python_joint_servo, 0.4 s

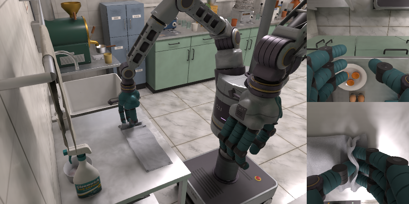R joints -25 58 -37 97 16 33 79, 703 -194 889, 0 -4 -100, 0 -100 4, 1, tips 0 -19 230, 37 0 232, 0 10 235, -37 5 232. L joints 52 11 32 111 -30 56 -4, 517 490 1161, 0 0 -100, -100 0 0, 50, tips 0 40 232, 37 -38 235, 0 -38 234, -37 -38 235. Torso joints 177. Camera 1034 856 1695, -36 -78 -52, -91 42 0
right.servo_j([-0.434, 1.011, -0.650, 1.693, 0.276, 0.581, 1.380])
right.gripper.move(0.001)
right.move_thumb(0.000, -0.019, 0.230)
right.move_index(0.037, 0.000, 0.232)
right.move_middle(0.000, 0.010, 0.235)
right.move_ring(-0.037, 0.005, 0.232)
left.servo_j([0.904, 0.191, 0.565, 1.932, -0.528, 0.985, -0.069])
left.gripper.move(0.050)
left.move_thumb(0.000, 0.040, 0.232)
left.move_index(0.037, -0.038, 0.235)
left.move_middle(0.000, -0.038, 0.234)
left.move_ring(-0.037, -0.038, 0.235)
torso.move(0.177)

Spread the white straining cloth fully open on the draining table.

right.servo_j([-0.438, 1.022, -0.645, 1.689, 0.280, 0.579, 1.387])
right.gripper.move(0.000)
right.move_thumb(0.000, -0.014, 0.229)
right.move_middle(0.000, 0.002, 0.233)
left.servo_j([0.904, 0.192, 0.565, 1.930, -0.529, 0.986, -0.068])
left.move_thumb(0.000, 0.039, 0.231)
